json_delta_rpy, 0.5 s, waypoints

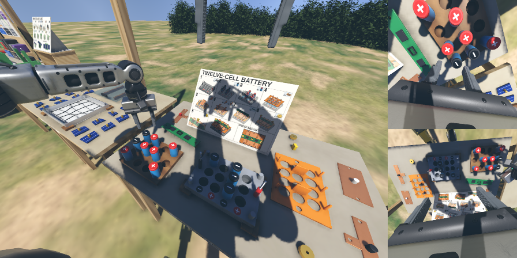R 403 5 435, 0 0 -100, 16 99 0, 110. L 494 297 123, 0 -1 -100, -45 89 0, 50. Base. Head 12 41. Camera 123 17 459, 74 16 -65, 21 -98 0

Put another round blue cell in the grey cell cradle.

{"right": {"position": {"x": 0.1, "y": -0.1, "z": 0.0}}, "left": {"position": {"x": -0.2, "y": 17.0, "z": -14.9}, "rotation": {"roll": 0.4, "pitch": 0.0, "yaw": 0.1}}, "base": {"forward": -0.1, "left": 0.0, "turn_left": 0.0}}
